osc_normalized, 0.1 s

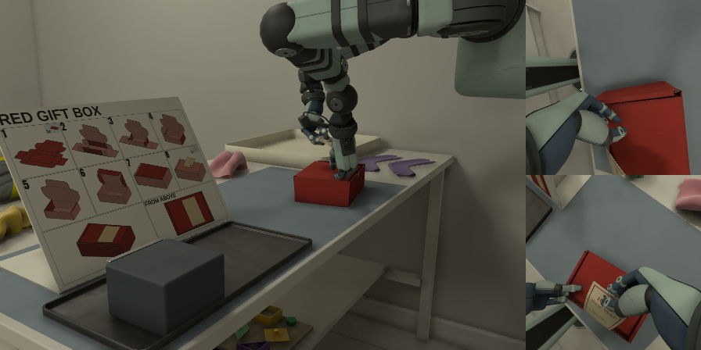R 500 -28 927, -85 16 -50, 52 24 -82, 0, tips 13 35 104, 19 46 105, 5 44 105, -8 35 49. L 426 29 859, 61 -51 -61, 62 -17 76, 2, tips 12 -29 104, 13 -50 105, 5 -37 63, -8 -34 56. Base. Camera -220 1002 1123, 66 -72 -23, -74 -67 1

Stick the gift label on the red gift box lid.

[0.016, 0.001, -0.031, 0.015, 0.005, 0.014, 1.00, 0.000, 0.000, 0.000, 0.000, 0.000, 0.000, 0.000, 0.000, 0.000, 0.000, 0.000, 0.000, 0.000, 0.000, 0.000, 0.000, 0.000, 0.000, 0.59, 0.000, 0.000, 0.000, 0.000, 0.000, 0.000, 0.000, 0.000, 0.000, 0.000, 0.000, 0.000, 0.000, 0.000, 0.000]
